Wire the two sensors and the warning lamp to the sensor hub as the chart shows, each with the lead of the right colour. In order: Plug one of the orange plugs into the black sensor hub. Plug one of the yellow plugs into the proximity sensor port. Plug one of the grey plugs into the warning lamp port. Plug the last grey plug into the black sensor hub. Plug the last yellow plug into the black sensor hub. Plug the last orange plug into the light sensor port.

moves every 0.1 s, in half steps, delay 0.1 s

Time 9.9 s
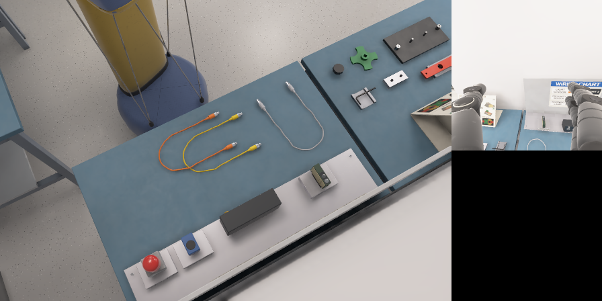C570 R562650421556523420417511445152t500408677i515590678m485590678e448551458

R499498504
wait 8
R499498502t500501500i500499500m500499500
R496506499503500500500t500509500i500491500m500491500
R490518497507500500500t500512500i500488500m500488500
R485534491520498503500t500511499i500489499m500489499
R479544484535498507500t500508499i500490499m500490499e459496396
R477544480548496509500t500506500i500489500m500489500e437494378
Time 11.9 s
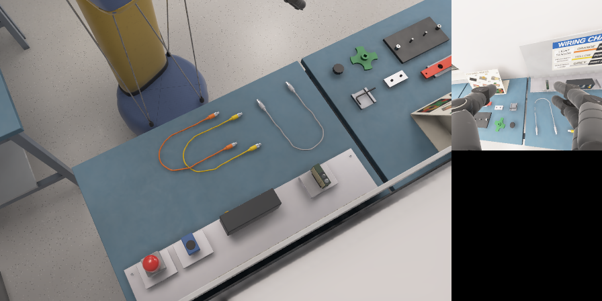C570 R555667415553565445416530455107t500431677i515560678m485560678e430554416

R474564475565502510500t500509500i500488496m500488496e438586331
R468580470560510508500t500509500i500488491m500488491e450592348
R463592466542520502500t500510500i500487484m500487484e471582387
R462600471527526498500t500510500i500488487m500488487e491568420
R461602475518530496500t500511494i500489492m500489492e500560437
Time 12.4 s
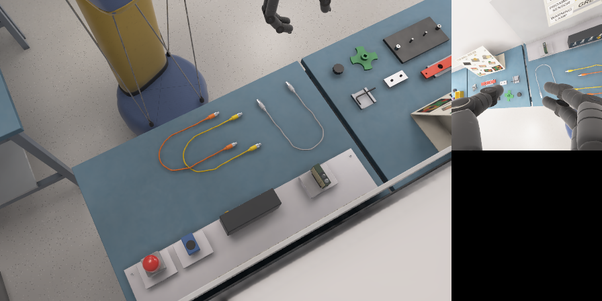C570 R547687407546587481412542479071t500445677i515539668m485539668e417573380

R460600474515534497500t500512488i500490497m500490497e504558445
R458602470515536497500t500512484i500494499m500494499e505560448
R459602468514536495500t500512488i500496500m500496500e506560449
R460600467514536495500t500509494i500498500m500498500e508562450
R459600468514536495500t500507498e508564453
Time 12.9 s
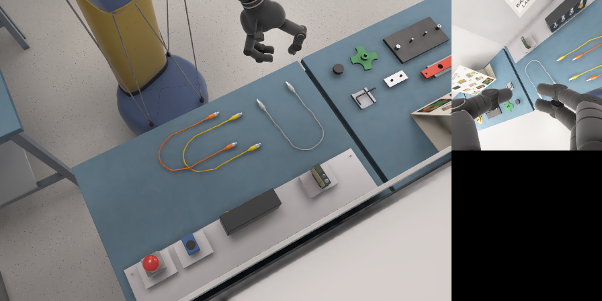C570 R537715399544588480413546514038t500465661i515526660m485526660e418587366

R459600471512534494500t500505500e507566455
R460600474512534494500t500497502e507568455
R459600471512536494500t500503500e507572455
R460600470512536494500e504576455
R459602468511534496500e501582456
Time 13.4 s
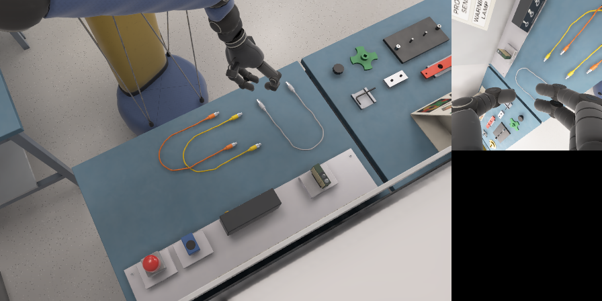C570 R526742390541588477425547547032t500470660i515524660m485524660e420604355

R460600470512532497500e499578462
R459600471512532501500
R462598471514530511500e501584463
R465596470520528523500
R470592470527526531500
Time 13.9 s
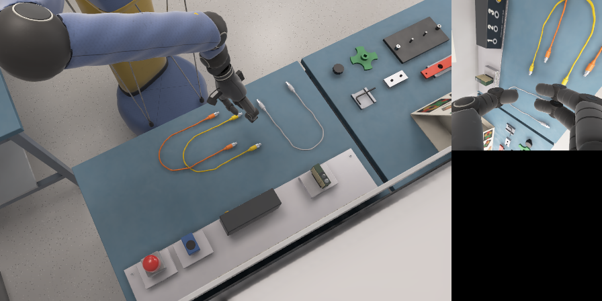C570 R515770381533591477442539572028t500474659i515524660m485524660e422624345

R471586472530522536500
R474582475528518532500
R475576476523514525500e495594474
R477566480515510517500e479610469
R479556484507506508500e469598471
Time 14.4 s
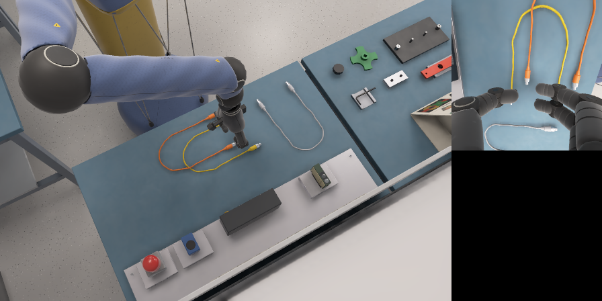C570 R507793374504600497452505587028t500474659i515524660m485524660e424643339

R486542492e475574480
R493528500e484556488
R499514502e492536494
R500504500
hold
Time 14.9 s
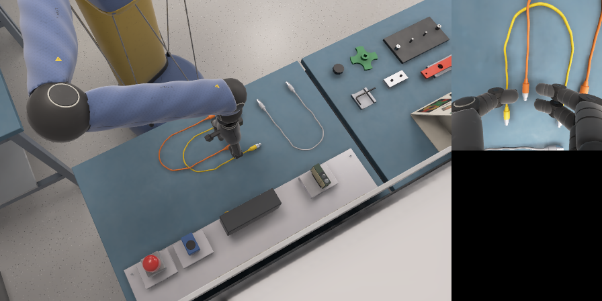C570 R504804371500600500454500589028t500474659i515524660m485524660e419661335

hold
hold
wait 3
R501496506
R501494506
hold
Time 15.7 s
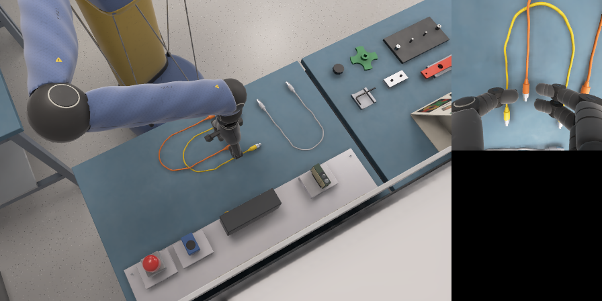C570 R504804371500600500454500589028t500474659i515524660m485524660e419661335

hold
hold
R499508502
R499518502
R500530500
R500536500500498500500
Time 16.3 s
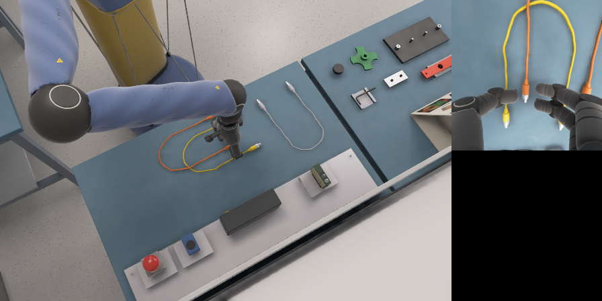C570 R503806371500600500454500589028t500474659i515524660m485524660e419663335

R499536502
R499528502t500503500i500496500m500496500
R500516503t500504500i500495500m500495500
R499508504t500504500i500495500m500495500
Rt500504500i500495500m500495500
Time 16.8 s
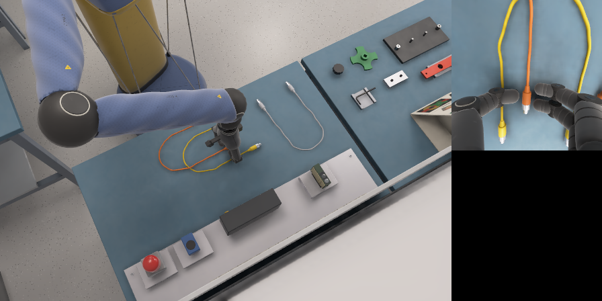C570 R504815371500600500453500588023t500476659i515521660m485521660e420668335

R500500503i500495500m500495500
Rt500503500i500495500m500495500
Rt500504500i500495500m500495500
Rt500504500i500495500m500498500
Rt500499500i500495500m500501500
